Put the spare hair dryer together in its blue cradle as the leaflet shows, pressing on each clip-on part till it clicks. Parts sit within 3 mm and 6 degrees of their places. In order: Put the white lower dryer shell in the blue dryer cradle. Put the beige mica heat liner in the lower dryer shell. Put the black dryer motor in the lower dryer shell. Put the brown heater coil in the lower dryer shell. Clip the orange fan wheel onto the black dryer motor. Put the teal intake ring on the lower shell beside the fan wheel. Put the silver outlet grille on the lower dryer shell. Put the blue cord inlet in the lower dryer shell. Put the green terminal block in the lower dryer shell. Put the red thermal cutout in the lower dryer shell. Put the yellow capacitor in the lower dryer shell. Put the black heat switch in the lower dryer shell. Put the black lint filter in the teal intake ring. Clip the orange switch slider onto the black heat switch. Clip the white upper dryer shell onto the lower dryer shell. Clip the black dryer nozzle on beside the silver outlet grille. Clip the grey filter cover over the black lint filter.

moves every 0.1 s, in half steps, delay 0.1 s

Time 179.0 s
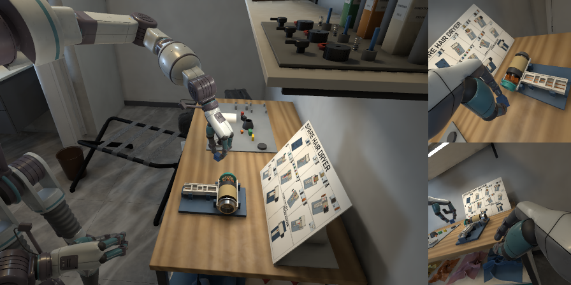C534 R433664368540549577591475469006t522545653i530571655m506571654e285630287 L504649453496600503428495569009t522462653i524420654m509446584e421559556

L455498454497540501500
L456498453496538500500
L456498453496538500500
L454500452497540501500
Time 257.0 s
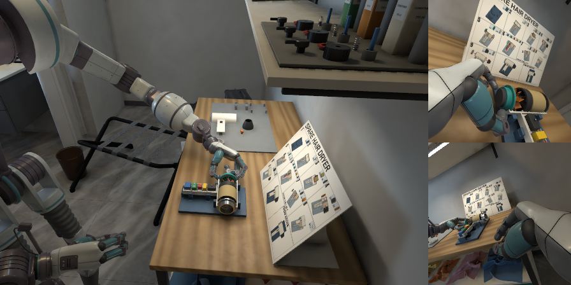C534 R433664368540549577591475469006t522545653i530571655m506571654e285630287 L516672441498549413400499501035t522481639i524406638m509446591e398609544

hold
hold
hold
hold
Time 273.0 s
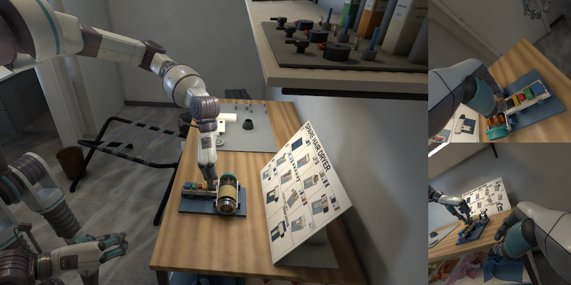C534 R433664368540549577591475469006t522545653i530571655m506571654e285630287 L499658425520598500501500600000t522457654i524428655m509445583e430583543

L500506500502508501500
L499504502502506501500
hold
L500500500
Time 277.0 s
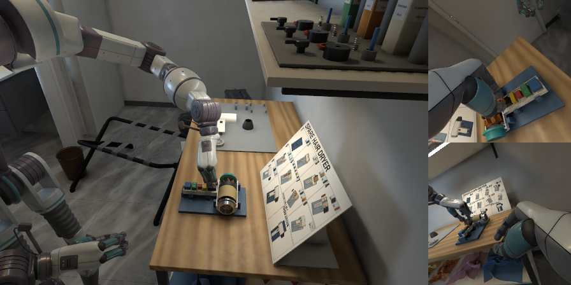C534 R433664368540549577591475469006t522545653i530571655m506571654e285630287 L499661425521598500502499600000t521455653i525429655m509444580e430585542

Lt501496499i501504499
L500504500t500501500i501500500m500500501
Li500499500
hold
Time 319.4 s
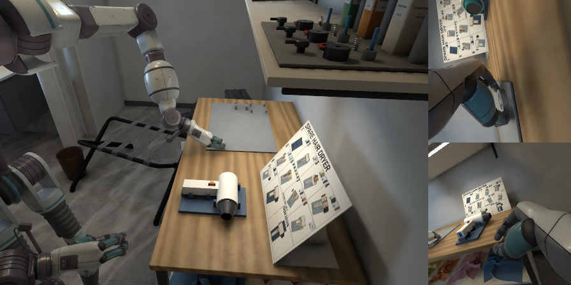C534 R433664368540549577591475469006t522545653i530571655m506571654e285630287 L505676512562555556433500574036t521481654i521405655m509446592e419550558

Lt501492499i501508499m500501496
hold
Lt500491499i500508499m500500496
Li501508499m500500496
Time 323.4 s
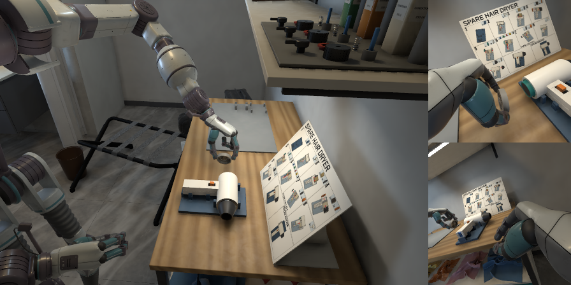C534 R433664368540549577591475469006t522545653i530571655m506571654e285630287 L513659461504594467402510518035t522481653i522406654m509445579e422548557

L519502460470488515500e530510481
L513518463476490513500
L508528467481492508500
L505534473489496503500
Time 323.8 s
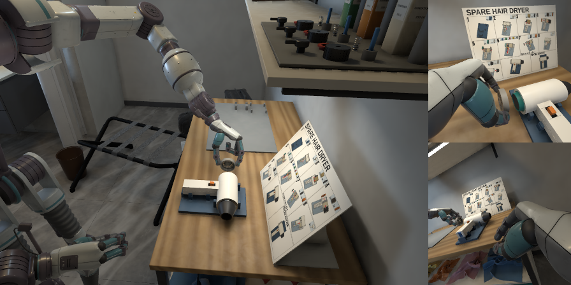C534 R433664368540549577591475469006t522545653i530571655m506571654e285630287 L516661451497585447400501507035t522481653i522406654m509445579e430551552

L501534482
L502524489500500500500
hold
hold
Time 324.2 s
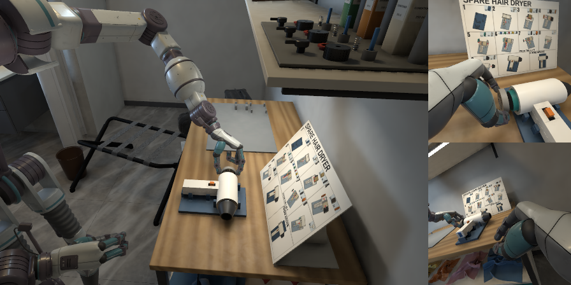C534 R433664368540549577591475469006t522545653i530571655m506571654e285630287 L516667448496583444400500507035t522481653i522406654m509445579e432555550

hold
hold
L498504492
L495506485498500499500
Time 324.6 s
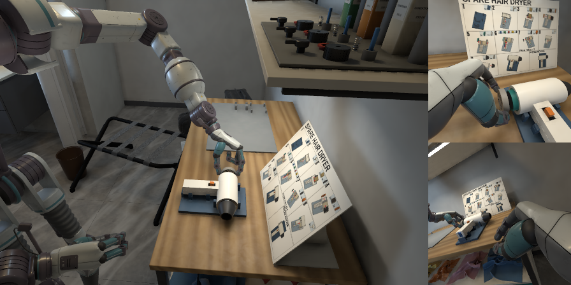C534 R433664368540549577591475469006t522545653i530571655m506571654e285630287 L516667448497583444400500506035t522481653i522406654m509445579e432556550

L495504485
L497502489
L499500490
L499500490
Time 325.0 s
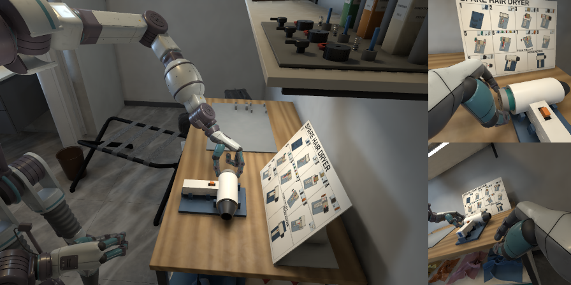C534 R433664368540549577591475469006t522545653i530571655m506571654e285630287 L516668445497583444400501506035t522481653i522406654m509445579e432557549

hold
hold
hold
Lt502485498i501514498m500500501
L500500500t503477496i503522496
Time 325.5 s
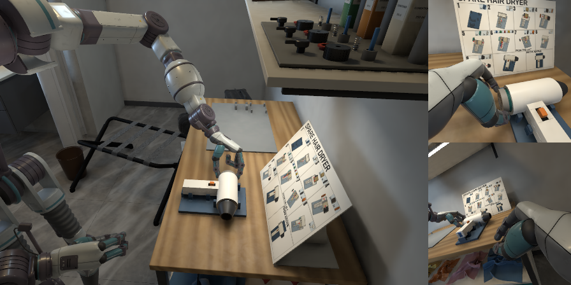C534 R433664368540549577591475469006t522545653i530571655m506571654e285630287 L516668444497583444400501507035t522481653i522406654m509445579e433557549

L499500495t502475496i503524495
L500500488t502474496i503525495
L499500486m500500499
L499500486
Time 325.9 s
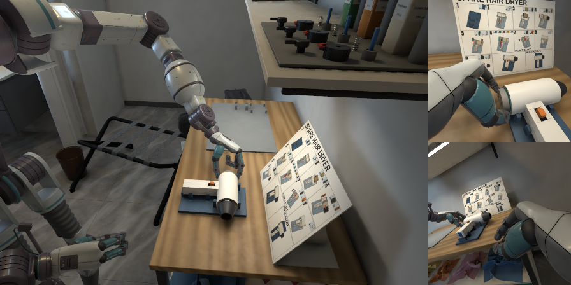C534 R433664368540549577591475469006t522545653i530571655m506571654e285630287 L515668443497583444400501507033t522479653i522407654m509445580e433558549

L498500485
L499500483
hold
hold
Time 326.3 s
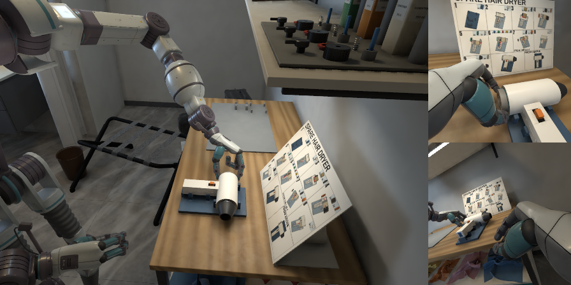C534 R433664368540549577592475469006t522545653i530571655m506571654e285630287 L516668441497583444400501506033t519479653i521407654m509445579e434558548

Lt506475496
L497502489
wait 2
L498502492t507475495
L498502496
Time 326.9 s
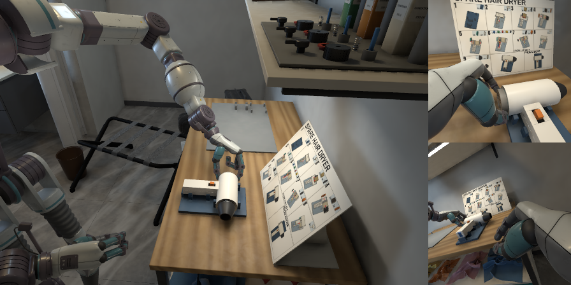C534 R433664368540549577591475469006t522545653i530571655m506571654e285630287 L516668441497583444400501506033t519479653i521407654m509445579e434558548

L498502499
L499502502
L500502504
L499500506
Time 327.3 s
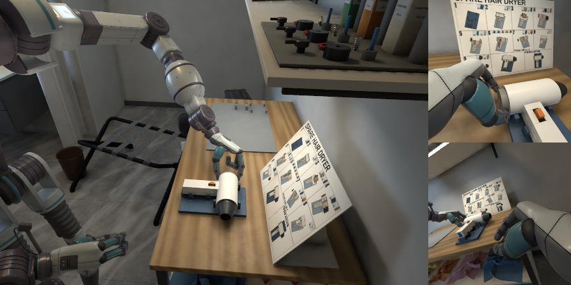C534 R433664368540549577591475469006t522545653i530571655m506571654e285630287 L516668442497583444400501507033t522479653i521407654m509445579e434558548

L500500504
hold
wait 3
L501500503
Lt501475495
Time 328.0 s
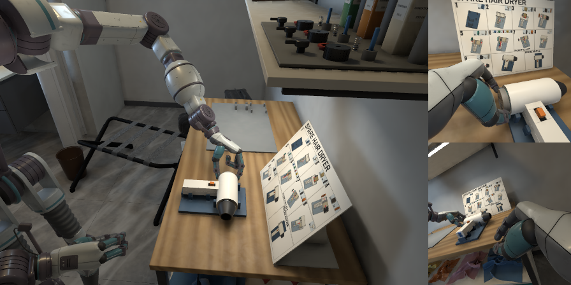C534 R433664368540549577591475469006t522545653i530571655m506571654e285630287 L515668442497583444400501507033t524479653i522407654m509445579e433558549

hold
L502500501
hold
Lt500481497i502519497
Lt500493499i501506499
Lt500501500i500499500
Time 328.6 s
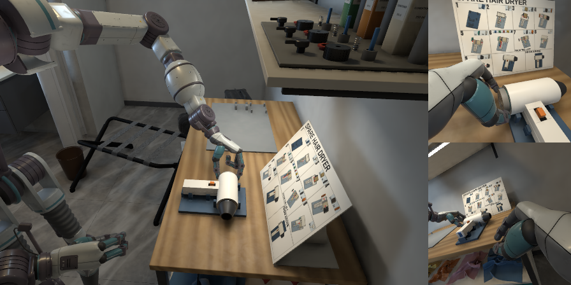C534 R433664368540549577591475469006t522545653i530571655m506571654e285630287 L516668443497583444400501507033t523479653i521407655m509445579e433558549

hold
Lt501500500
Lt501500500i500499500
Lt501502500i500497500
Lt500506500i500493500m500501504
Lt499508500i500492500m500502508
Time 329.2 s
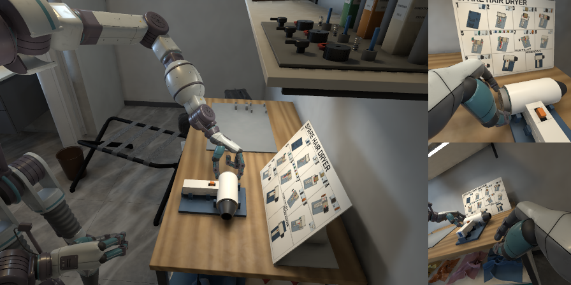C534 R433664368540549577591475469006t522545653i530571655m506571654e285630287 L516668443497583444400501506040t524484653i521402655m509445579e433558549

Lt498504500i500495500m500501511
hold
Lm500499506
hold
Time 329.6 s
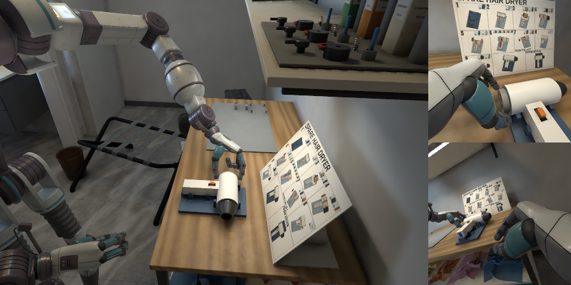C534 R433664368540549577591475469006t522545653i530571655m506571654e285630287 L516668443497583444400501506046t522488653i521397655m509446590e433558549

Lm500500502
Lm500500501
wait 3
L500498500
L500490507
L502476513
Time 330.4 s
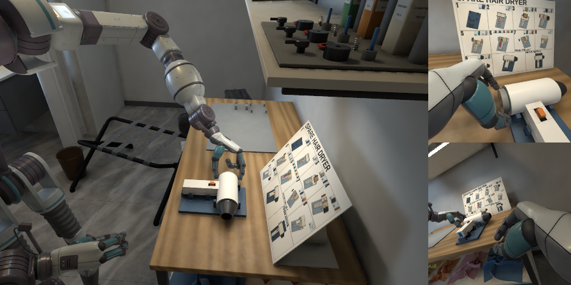C534 R433664368540549577591475469006t522545653i530571655m506571654e285630287 L516668443497583444400501507046t522488653i521397655m509446593e433558549

L499456518
L492438521t500501500i500498500
L486424536502498501500t500505500i500495500
L480416549502496504500t500508500i500491500
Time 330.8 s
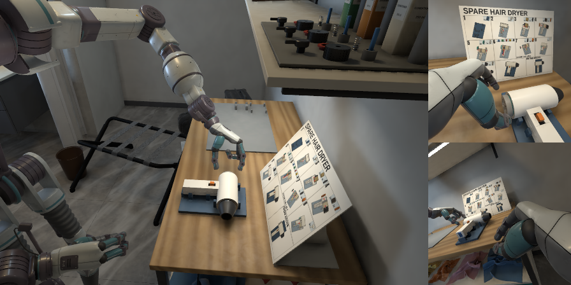C534 R433664368540549577591475469006t522545653i530571655m506571654e285630287 L515657447497583444400501506047t522488653i521396655m509446593e429552552

L475416562t500510500i500490500
L471420569501500503500t500511500i500489500
L475430569t500511500i500490500
L482440561498502499500t500510500i500493500e426478530
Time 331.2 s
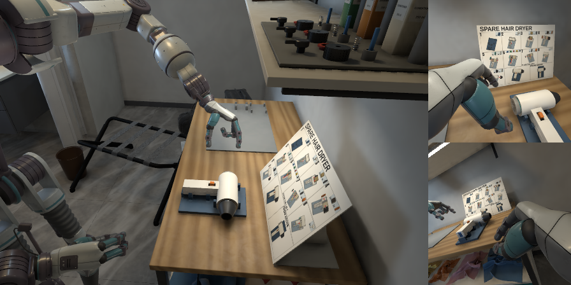C534 R433664368540549577591475469006t522545653i530571655m506571654e285630286 L510640461497584445400499504066t522501653i521383655m509446593e414543561

L488454547497504498500t500511499i500491499e444488520
L496466535497504498500i500492498
L500482519t500505499
L500494507500502500500
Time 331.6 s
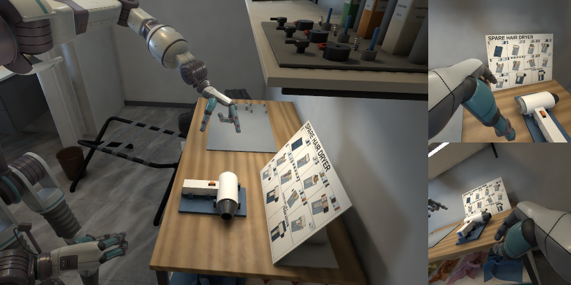C534 R433664368540549577591475469006t522545653i530571655m506571654e285630286 L508631470498583444400501506083t522512652i521372653m509446593e401539566

hold
hold
hold
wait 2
L499500497
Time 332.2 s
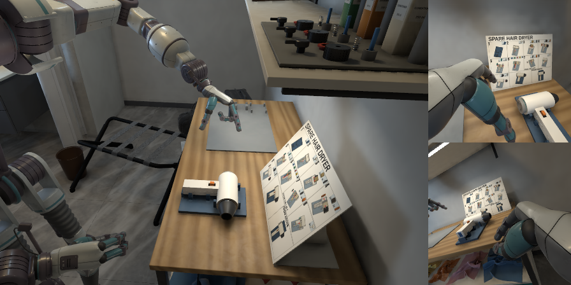C534 R433664368540549577591475469006t522545653i530571655m506571654e285630287 L508631470497583444400501507085t521514652i521371653m509446593e400539566

hold
hold
hold
hold
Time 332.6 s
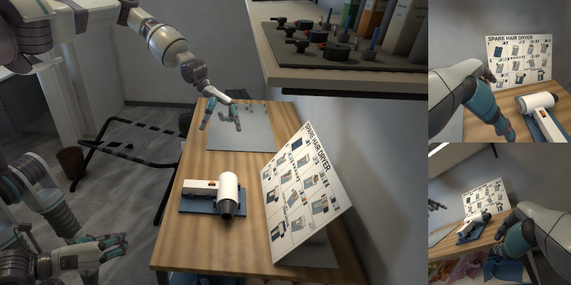C534 R433664368540549577591475469006t522545653i530571655m506571654e285630287 L508631470497583444400501507085t521514652i521371653m509446593e400539566

hold
hold
hold
hold
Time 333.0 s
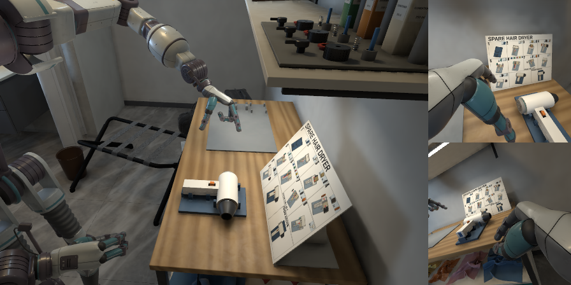C534 R433664368540549577591475469006t522545653i530571655m506571654e285630287 L508631470497583444400501507085t521514652i521371653m509446593e400539566

hold
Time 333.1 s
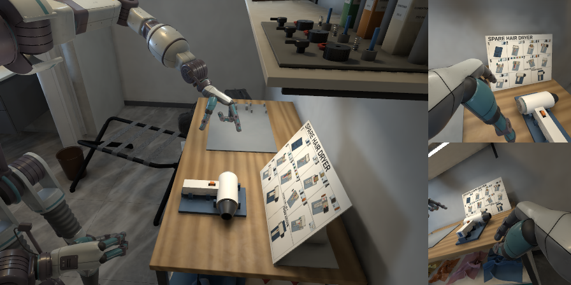C534 R433664368540549577591475469006t522545653i530571655m506571654e285630287 L508631470497583444400501507085t521514652i521371653m509446593e400539566

hold
hold
hold
hold
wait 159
done
